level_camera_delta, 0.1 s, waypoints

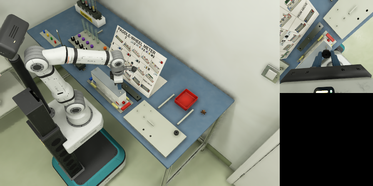R -114 1173 851, 1 100 0, 7 0 -100, 29. Base. Camera 1356, 0 83 56, 100 0 0

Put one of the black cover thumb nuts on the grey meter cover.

R500505500500502500492 B500500500
